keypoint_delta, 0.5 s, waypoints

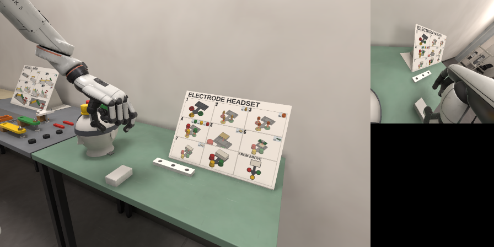R -231 279 647, 4 100 1, 100 -4 -2, 36, tips 21 26 166, 21 107 167, 9 61 105, -14 57 94, -30 55 84. Base. Camera 1210, 1 36 93, 100 -4 0

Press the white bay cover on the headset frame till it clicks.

R521630457492498523489502472t500500500i500499499m500500500r500500500l501500500 B500500500
